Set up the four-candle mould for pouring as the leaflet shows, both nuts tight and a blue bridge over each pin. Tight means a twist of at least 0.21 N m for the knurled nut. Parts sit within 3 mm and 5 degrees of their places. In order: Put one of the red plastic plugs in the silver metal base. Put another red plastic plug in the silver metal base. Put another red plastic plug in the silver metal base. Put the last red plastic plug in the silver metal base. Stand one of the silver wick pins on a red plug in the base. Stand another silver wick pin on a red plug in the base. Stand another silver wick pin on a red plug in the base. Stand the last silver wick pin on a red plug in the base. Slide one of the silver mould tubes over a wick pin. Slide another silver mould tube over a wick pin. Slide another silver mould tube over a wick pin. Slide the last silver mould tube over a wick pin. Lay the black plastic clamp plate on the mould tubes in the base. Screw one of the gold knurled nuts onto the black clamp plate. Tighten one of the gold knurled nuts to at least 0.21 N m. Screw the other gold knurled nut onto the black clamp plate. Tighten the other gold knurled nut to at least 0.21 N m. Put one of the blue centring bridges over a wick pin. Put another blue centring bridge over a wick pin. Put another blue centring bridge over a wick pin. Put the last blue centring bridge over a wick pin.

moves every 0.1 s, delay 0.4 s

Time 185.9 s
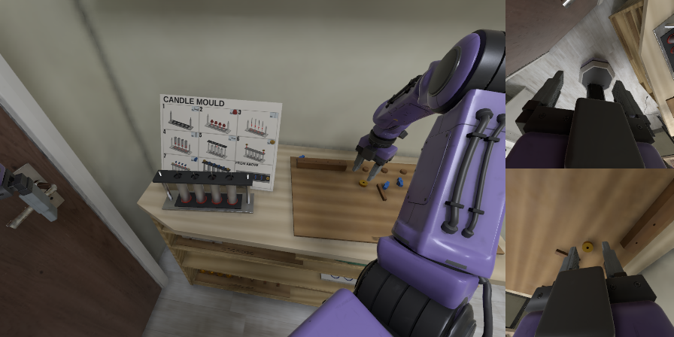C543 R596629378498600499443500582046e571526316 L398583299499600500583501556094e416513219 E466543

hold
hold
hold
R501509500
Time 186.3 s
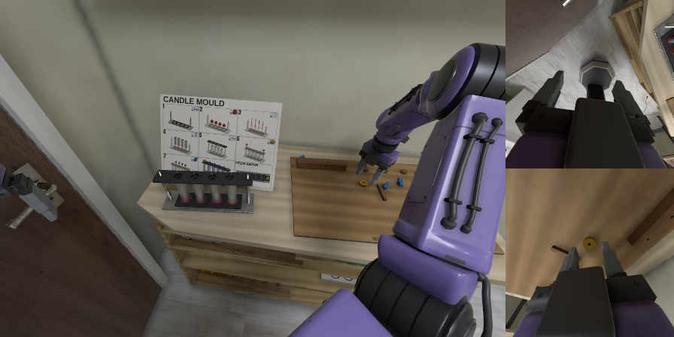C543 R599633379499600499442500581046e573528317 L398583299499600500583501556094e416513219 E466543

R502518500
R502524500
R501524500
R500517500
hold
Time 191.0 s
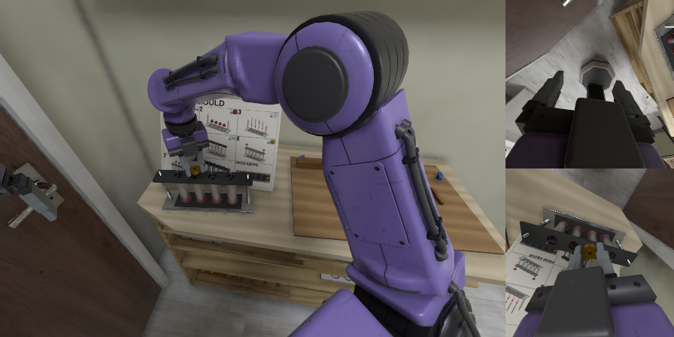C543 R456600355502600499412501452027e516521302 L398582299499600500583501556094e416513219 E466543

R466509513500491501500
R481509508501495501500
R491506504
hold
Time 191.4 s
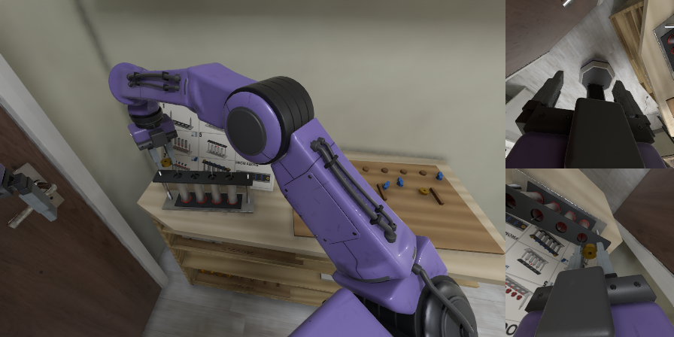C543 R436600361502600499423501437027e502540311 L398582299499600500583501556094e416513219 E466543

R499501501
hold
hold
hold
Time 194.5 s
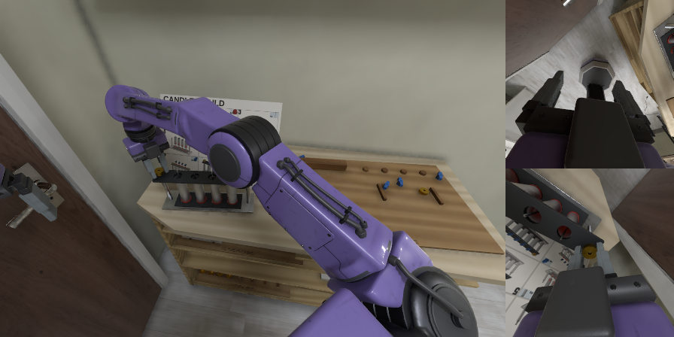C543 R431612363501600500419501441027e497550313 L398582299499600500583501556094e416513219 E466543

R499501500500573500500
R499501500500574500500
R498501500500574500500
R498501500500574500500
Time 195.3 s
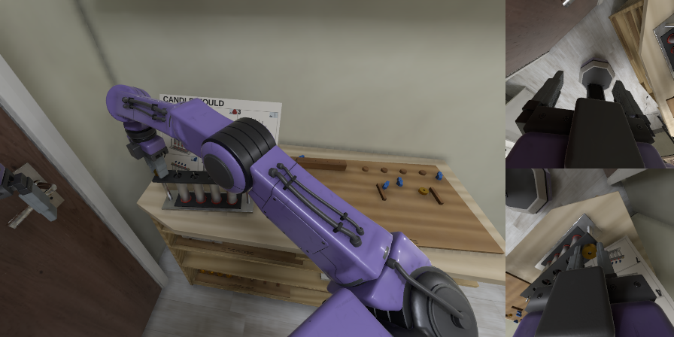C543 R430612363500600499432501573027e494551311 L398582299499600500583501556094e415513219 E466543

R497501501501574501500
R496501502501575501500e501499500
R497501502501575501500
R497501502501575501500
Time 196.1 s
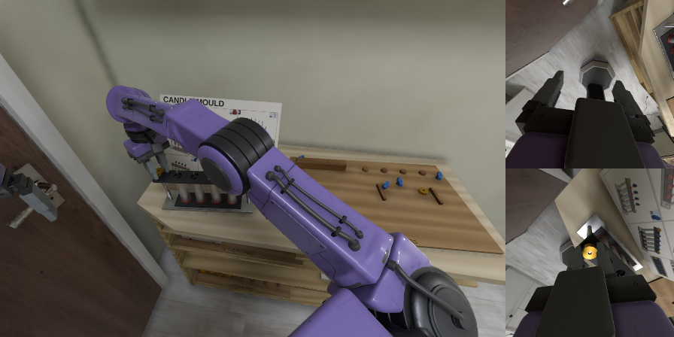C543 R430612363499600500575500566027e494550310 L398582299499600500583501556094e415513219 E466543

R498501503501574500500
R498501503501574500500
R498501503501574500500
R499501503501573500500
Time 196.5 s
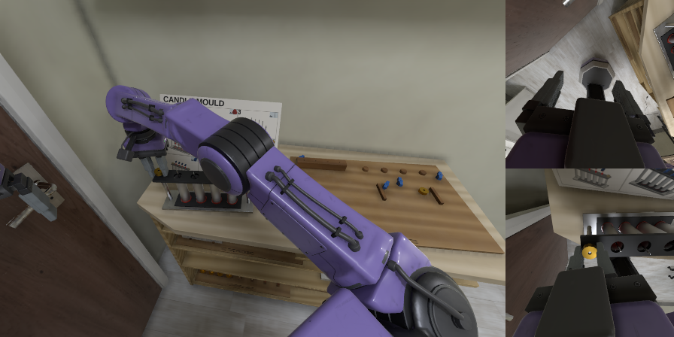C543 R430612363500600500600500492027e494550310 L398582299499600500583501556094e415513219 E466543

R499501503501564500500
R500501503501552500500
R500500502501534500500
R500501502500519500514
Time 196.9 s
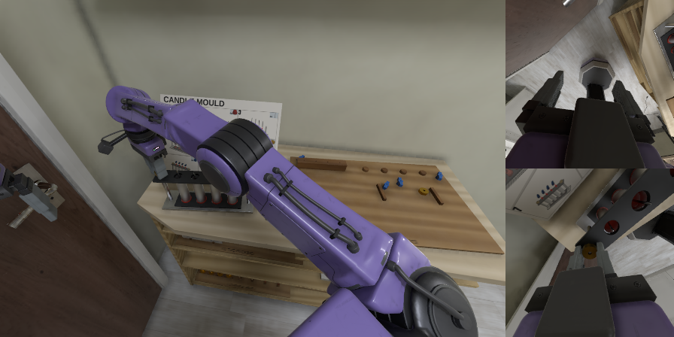C543 R430612363501600501564500423027e494550309 L398582299499600500583501556094e416513219 E466543

R500501502500508500509
hold
R501499500
R501499499501499500500
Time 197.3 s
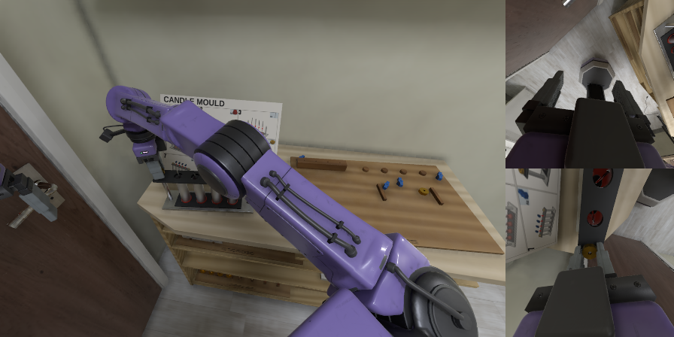C543 R430612363501600500523500403029e493550309 L398583299499600500583501556094e416513219 E466543

R501499499501488500500
R500500500500475500500
R500500500500457500500e507498508
R500500500500443500500
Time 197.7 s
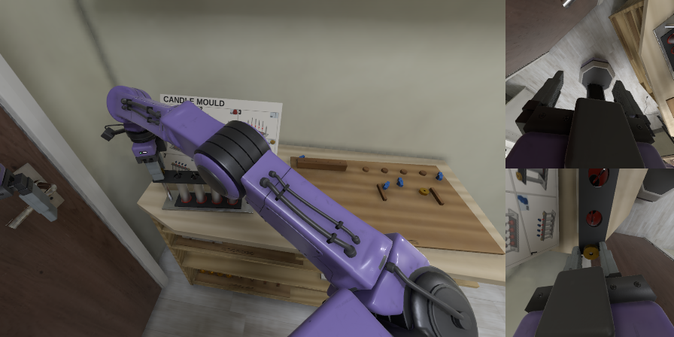C543 R430612364501600500521500402036e493550308 L398583299499600500583501556094e416513219 E466543

R500499500500433500500
R500499500500429500500
R500500500500428500500
R501500500500428500500
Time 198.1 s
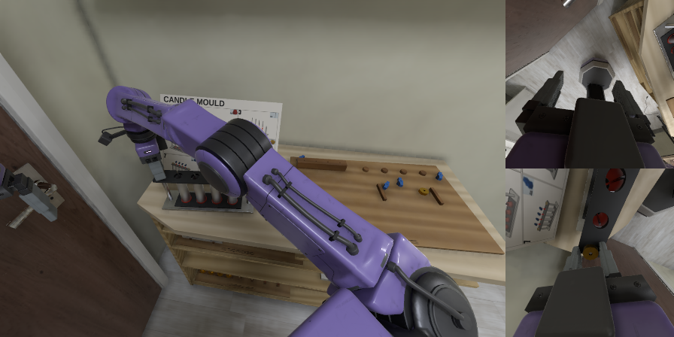C543 R430612364501600501556500417036e495550310 L398583299499600500583501556094e416513219 E466543

R501500500500428500500
R500500500500427500500
R500500500500427500500
R500500500500427500500
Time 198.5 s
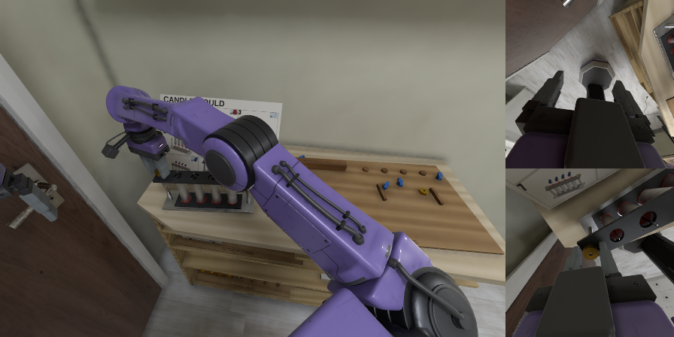C543 R430612364500600501598501480036e496549312 L398583299499600500583501556094e416513219 E466543

R500500500500428500500
R500499500500428500500
R500500500500428500500
R500500500500427500500
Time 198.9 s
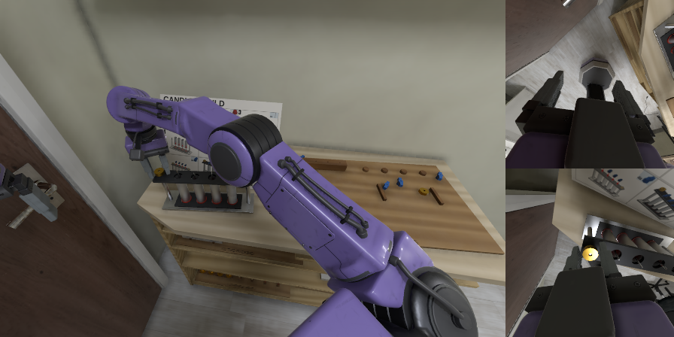C543 R430612363499600501583501556036e498550314 L398583299499600500583501556094e416513219 E466543

R501500500500427500500
R500500499500427500500
R500499499500427500500
R500500499500428500500
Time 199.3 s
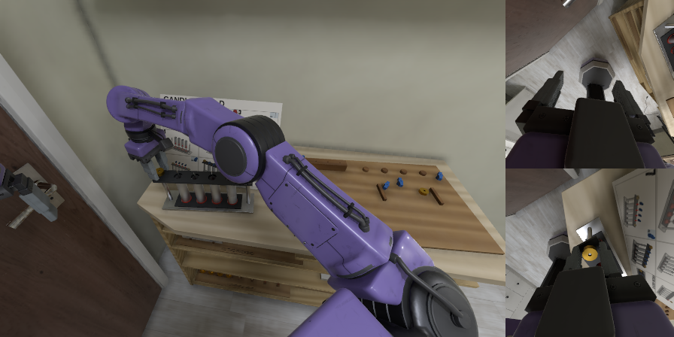C543 R430612363499600499519501598036e499551315 L398583299499600500583501556094e416513219 E466543

R500500500500428500500
R500500500500428500500
R499500501500427500500
R499499501500427500500
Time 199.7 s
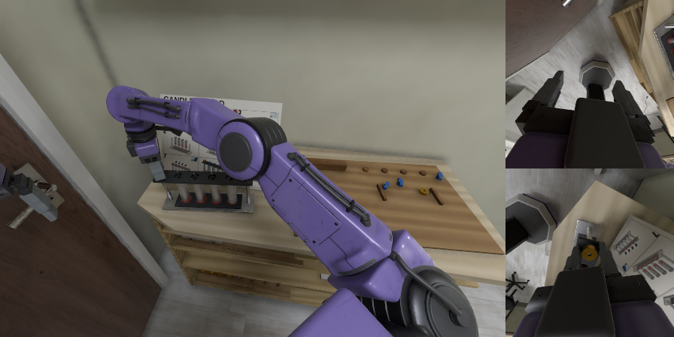C543 R430612363500600499443501582036e500551317 L398583299499600500583501556094e416513219 E466543

R500500500500427500500e506506506
R500500500500428501500
R501500501500428501500
R501500501500429501500
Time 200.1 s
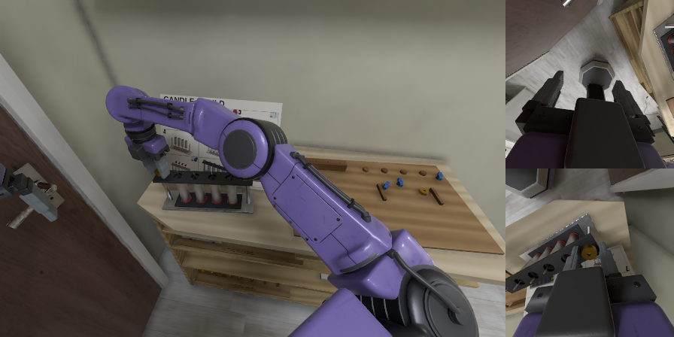C543 R430612363501600499402501518036e501553318 L398583299499600500583501556094e416513219 E466543

R500500500500437500500
R500500500500449500500
R500500500500467500500
R500500500500482500500
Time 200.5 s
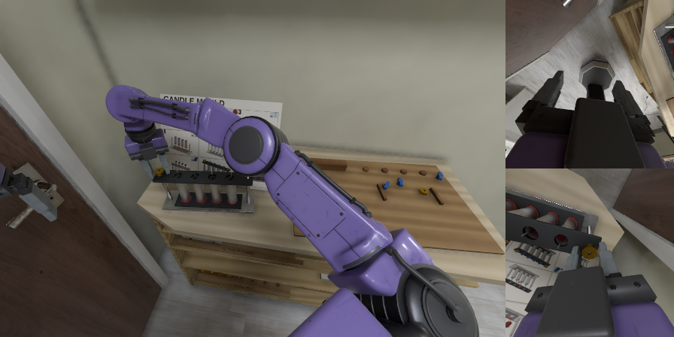C543 R431612363501600499418500443036e502555321 L398582299499600500583501556094e416513219 E466543

hold
hold
hold
hold
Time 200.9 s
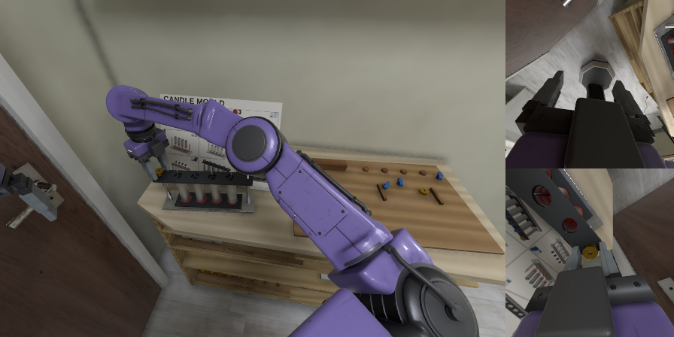C543 R431612363501600500451500413036e503556321 L398582299499600500583501556094e416513219 E466543

R500500500500512500464
R500500500500526500500
R500499500501544500500
R501499500501558500500
R501500500500567500500
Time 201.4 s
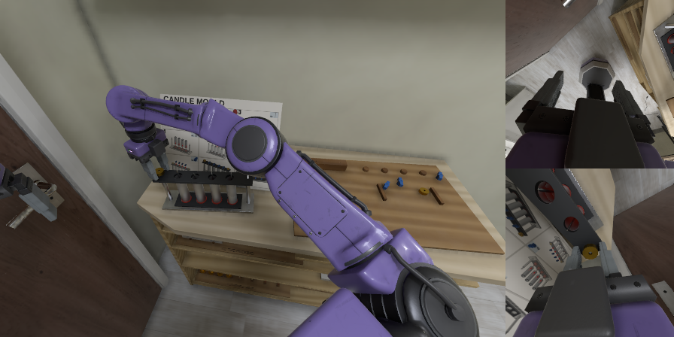C543 R431612363501600500453500412036e503556321 L398582299499600500583501556094e416513219 E466543

R500500499500571500500
R500500499500572500500
R499500499500572500500
R499500499500572500500
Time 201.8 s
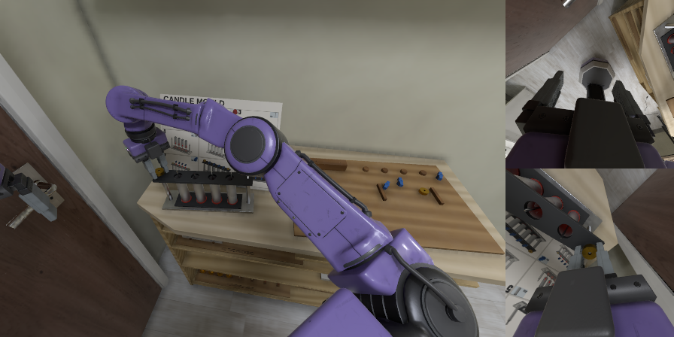C543 R431612363501600500418501443027e502554320 L398582299499600500583501556094e416513219 E466543

R499500499500573500500
R498499499500573500500
R498499499500573500500
R498499499500573500500e497498496
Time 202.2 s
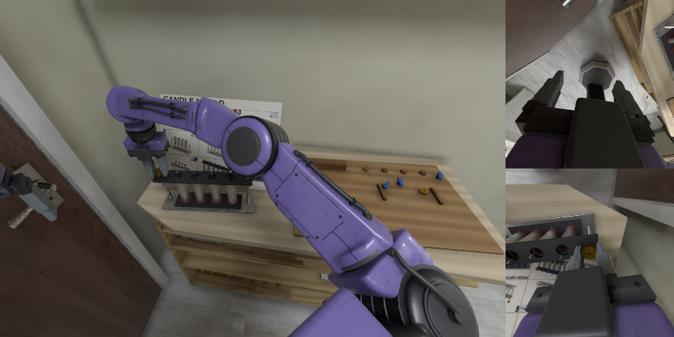C543 R430612363500600499401501517027e501552318 L398582299499600500583501556094e416513219 E466543

R498499500500573500500
R497499500500573500500
R497499500500573500500
R497499501500572500500
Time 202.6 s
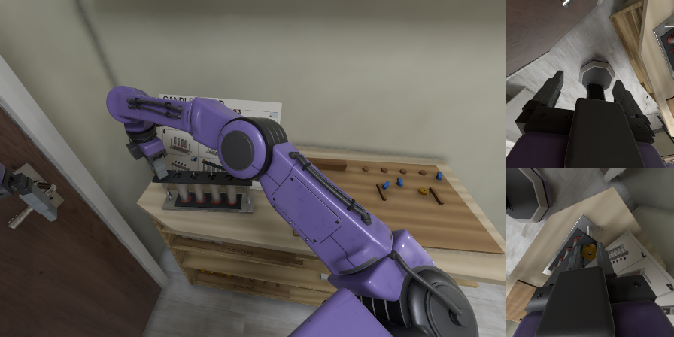C543 R430612363500600499443501582027e499551317 L398582299499600500583501556094e415513219 E466543

R497499501501572501500
R497499501501573501500
R497499502501573501500
R498499502501573500500
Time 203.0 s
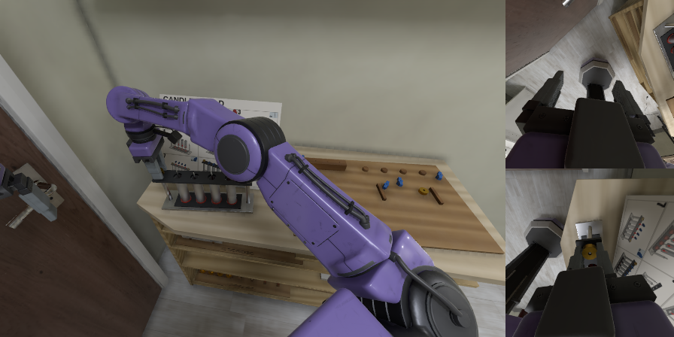C543 R430612363500600499519501598027e498551315 L398582299499600500583501556094e415513219 E466543

R498499502501573500500
R498499502501573500500
R498499502501573500500
R499499502501573500500
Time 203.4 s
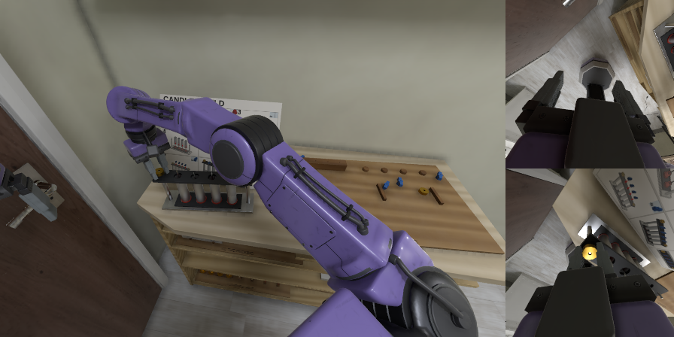C543 R430612363500600500583501556027e497550314 L398582299499600500583501556094e415513219 E466543

R499499502501573500500
R499499502501572500500
R499499502501571500500
R500499502501563500500
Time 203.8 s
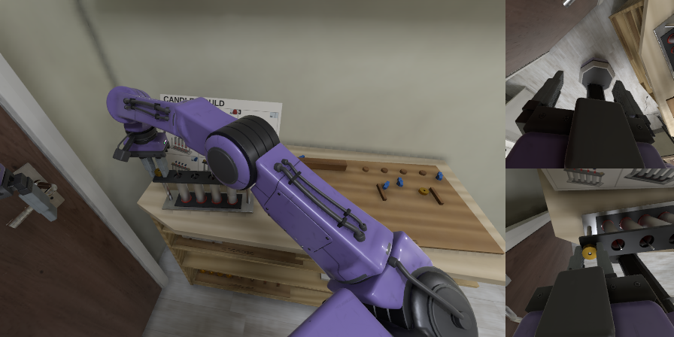C543 R430612363500600500598500480027e496550312 L398582299499600500583501556094e416513219 E466543

R500499502501551500500
R500499502501533500500
R500499501500516500514
R500499501500495500510
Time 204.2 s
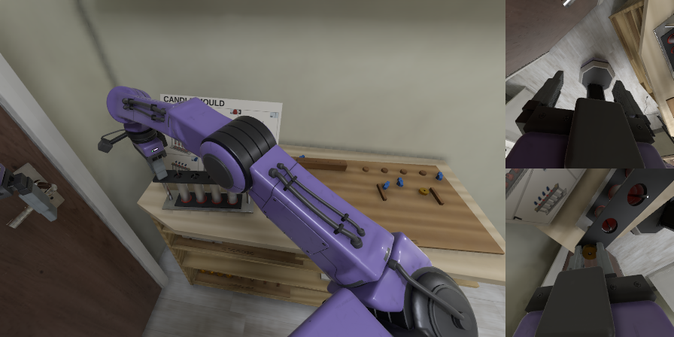C543 R430612363500600500556500417027e495549310 L398582299499600500583501556094e416513219 E466543

R500500501500477500500
R500500500501457500500
R500500500501443500500
R500499499500434500500
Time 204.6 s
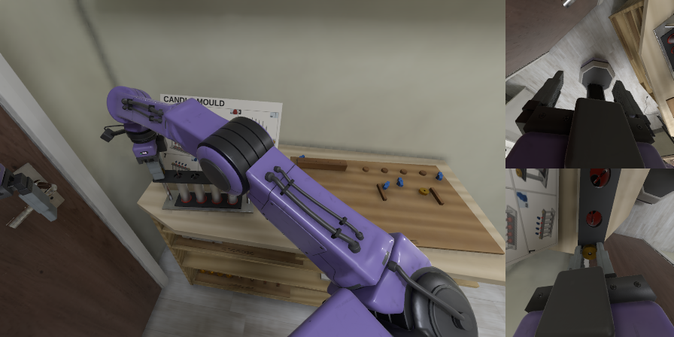C543 R430612364500600500523500403041e494550310 L398582299499600500583501556094e416513219 E466543

R500500499500430500500
R501500500500428500500
R501500500500427500500
R501499500500427500500
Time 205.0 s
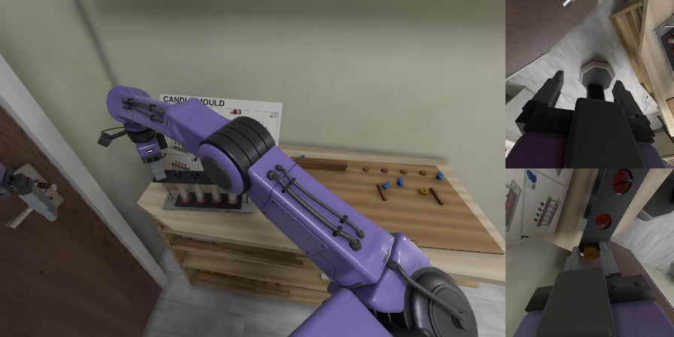C543 R430612364500600501563501422037e495549310 L398582299499600500583501556094e416513219 E466543

R500499500500427500500
R500499500500428500500
R500500500500428500500
R500500500500427500500
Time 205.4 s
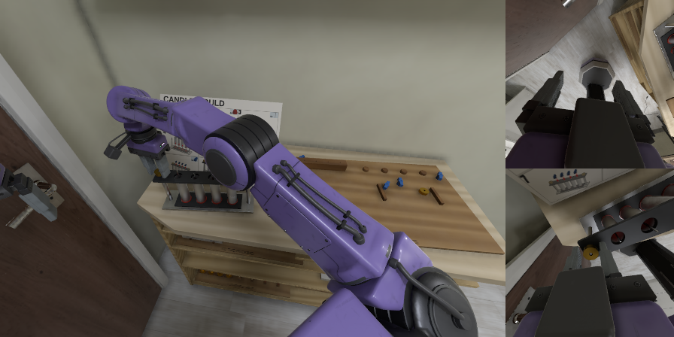C543 R430612364499600501599501489037e497549312 L398582299499600500583501556094e416513219 E466543

R500500500500427500500
R500500500500427500500
R500500500500428500500
R500500500500428500500
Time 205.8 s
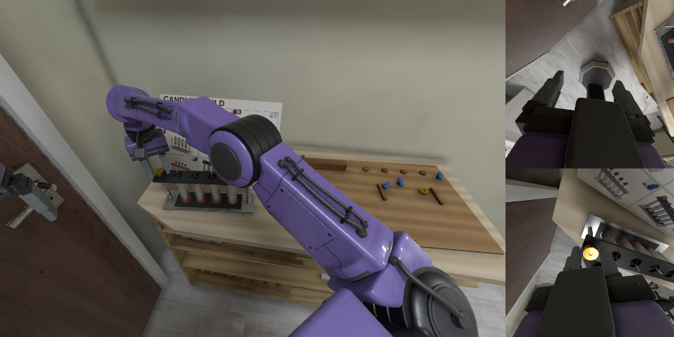C543 R430612363499600500578501563037e498550314 L398582299499600500583501556094e416513219 E466543

R500500500500428500500
R500500500500427500500
R501500500500427500500
R501500501500427500500
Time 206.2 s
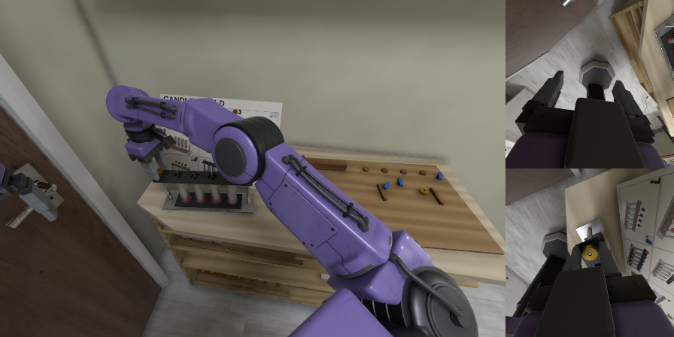C543 R430612363499600499509501600037e499551316 L398582299499600500583501556094e416513219 E466543

R500500500500427500500e506504507
R500500500500427501500
R500499500500428501500
R500500500500428501500
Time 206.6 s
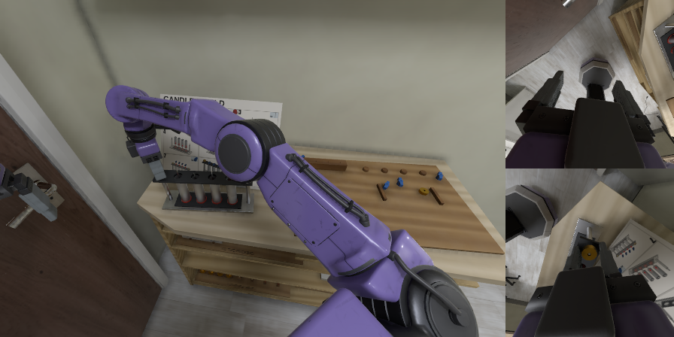C543 R430612363500600499436501577037e500552317 L398582299499600500583501556094e416513219 E466543

R500500500501428500500
R500500500501427500500
R500500500500429500500
R500500500500437500500
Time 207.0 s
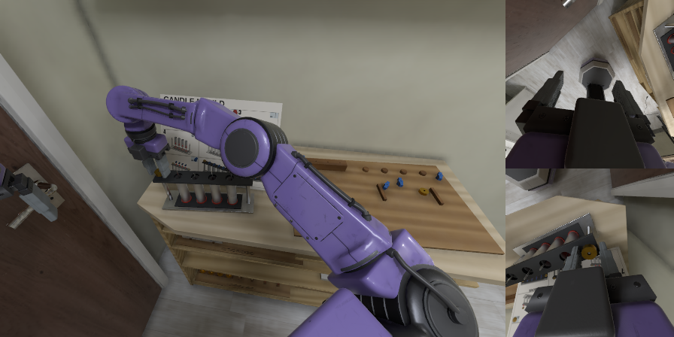C543 R430612363501600499400501508037e502554320 L398583299499600500583501556094e416513219 E466543

R500500500500449500500
R500500500500467500500
R500499500500482500500
R500500500
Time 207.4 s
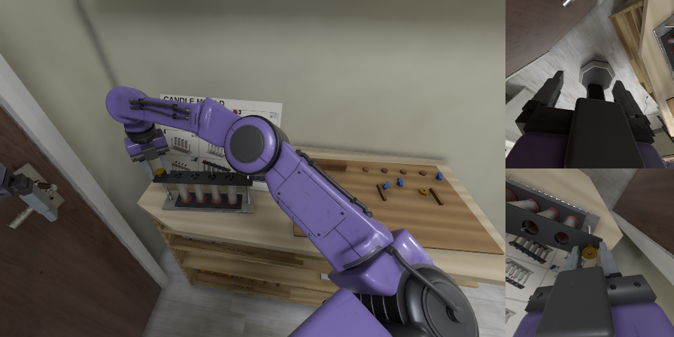C543 R431612363501600500424501435037e503555321 L398583299499600500583501556094e416513219 E466543

hold
hold
hold
R500499500500512500464
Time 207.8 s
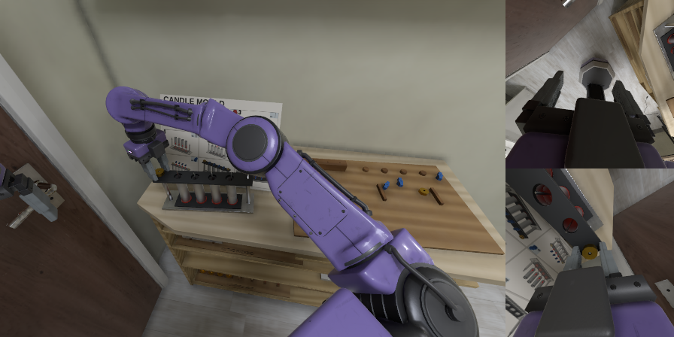C543 R431612363501600500452501412037e503555321 L398583299499600500583501556094e416513219 E466543

R500499500500526500500
R500499500500544500500
R500499500500558500500
R500499500500567500500
R499499500500571500500
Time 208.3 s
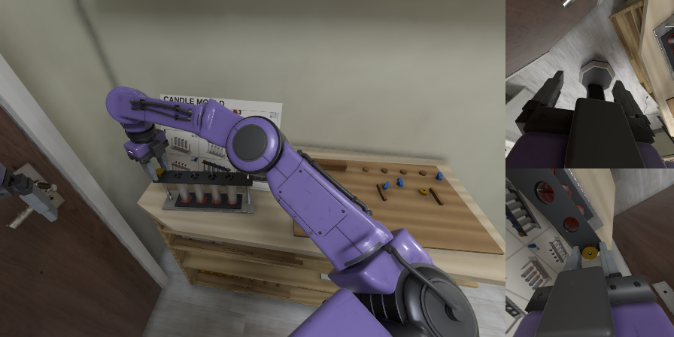C543 R431613363501600500449501414027e503555321 L398583299499600500583501556094e416513219 E466543

R499499499500572500500
R499499499501572500500e498497496
R499499499501573500500
R499499499500573500500
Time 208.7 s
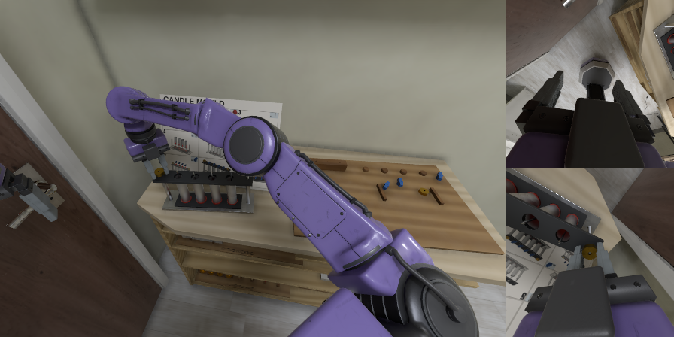C543 R431613363501600499409501459027e502554320 L398583299499600500583501556094e416513219 E466543

R499499499500573500500
R499499499500573500500
R498499500500573500500
R498499500500573500500
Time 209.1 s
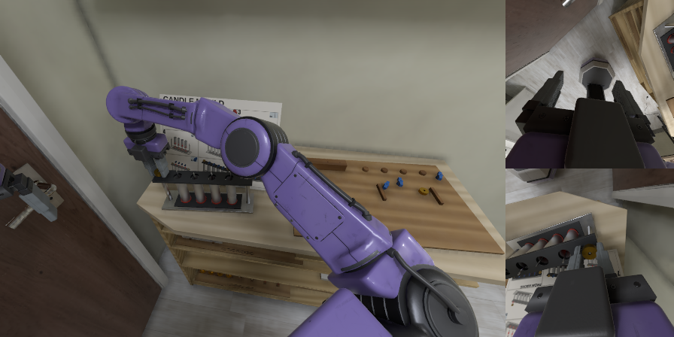C543 R430612363500600499407501536027e501552318 L398582299499600500583501556094e416513219 E466543

R498499500500572500500
R498498500500572500500
R498499501500573500500
R498499501500573500500
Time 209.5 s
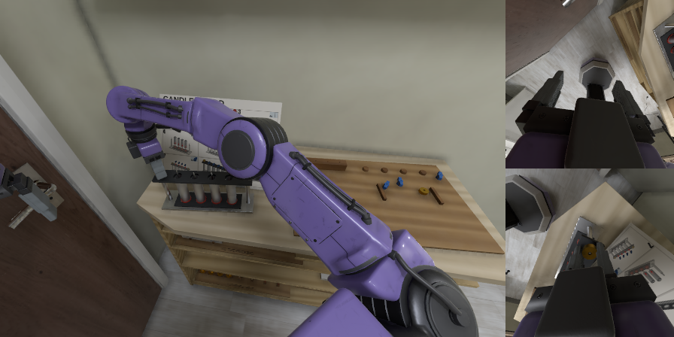C543 R430612363500600499461501592027e499551317 L398582299499600500583501556094e415513219 E466543

R498499501501573500500
R498499501501573500500
R498499501501573500500
R498499502501573500500
